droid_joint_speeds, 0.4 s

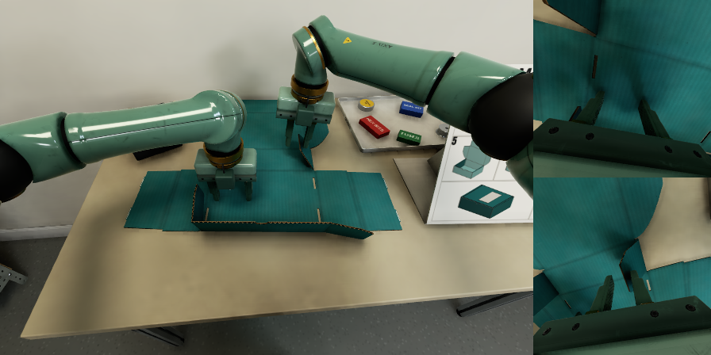R joints 103 12 -92 59 -119 102 -158, 635 -71 71, 0 6 -100, -10 -99 -6, 30. L joints 92 23 -88 94 112 -106 105, 521 76 15, 0 0 -100, 0 -100 0, 60. Torso joints 207. Base. Head 0 50. Camera 201 0 455, 64 0 -77, 0 -100 0

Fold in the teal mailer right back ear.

[-0.10, -0.19, -0.01, -0.22, -0.01, -0.10, 0.02, 0.73, 0.00, 0.00, 0.00, 0.00, 0.00, 0.00, 0.00, 0.45, 0.000, 0.000, 0.000, 0.000, 0.00, 0.00]
